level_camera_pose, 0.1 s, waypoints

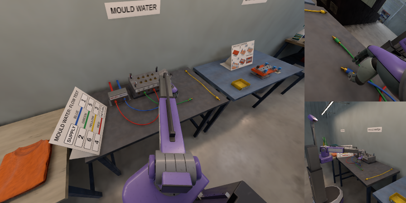R 200 750 746, 11 99 5, 64 -3 -77, 36, tips 15 22 122, 24 73 123, 6 73 123, -8 32 78, -18 32 71. Base. Camera 808, 0 75 67, 100 0 0
R550687436511599505564497423036t500500500i500500500m500500500r500500500l500500500 B500500500

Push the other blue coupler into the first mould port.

R549691436504600499565496424036i500501500r499499500l501499501
